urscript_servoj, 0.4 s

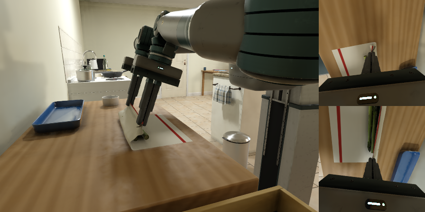R joints 88 18 -88 113 -110 90 -7, 580 15 69, 32 6 -95, 93 19 33, 2. L joints 78 49 -76 132 68 -100 0, 537 237 68, 32 7 -94, 93 19 33, 2. Torso joints 680. Base. Camera 539 742 235, -10 -96 -24, -99 11 -2
servoj([1.5378, 0.3142, -1.5309, 1.9683, -1.9230, 1.5705, -0.1247]) # right
rq_move(251) # right
servoj([1.3696, 0.8566, -1.3222, 2.3046, 1.1944, -1.7448, 0.0052]) # left
rq_move(251) # left
set_torso([0.680])
set_base([0.000, 0.000, 0.0000])

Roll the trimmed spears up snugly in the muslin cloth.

servoj([1.5344, 0.3171, -1.5265, 1.9885, -1.9037, 1.5803, -0.1090]) # right
rq_move(249) # right
servoj([1.3685, 0.8557, -1.3187, 2.3224, 1.2194, -1.7560, 0.0245]) # left
rq_move(249) # left
